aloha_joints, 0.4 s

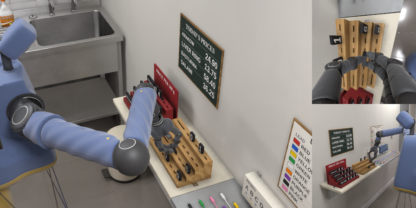R joints 126 66 -119 134 -75 -10 -21, 648 -388 154, 42 -3 -91, -91 8 -42, 7, tips 0 -14 175, 15 15 177, -15 16 177. Torso joints 646. Base. Camera -112 -1680 1449, 38 72 -58, 89 -46 1
[2.204, 1.160, -2.085, 2.333, -1.310, -0.181, -0.362, 0.05, 0.000, -0.014, 0.175, 0.015, 0.015, 0.177, -0.015, 0.016, 0.177, 0.646, 0.000, 0.000, 0.000]

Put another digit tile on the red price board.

[2.179, 0.927, -2.037, 2.281, -1.300, -0.116, -0.182, 0.00, 0.000, -0.004, 0.171, 0.015, 0.005, 0.173, -0.015, 0.006, 0.173, 0.645, 0.000, 0.000, -0.001]
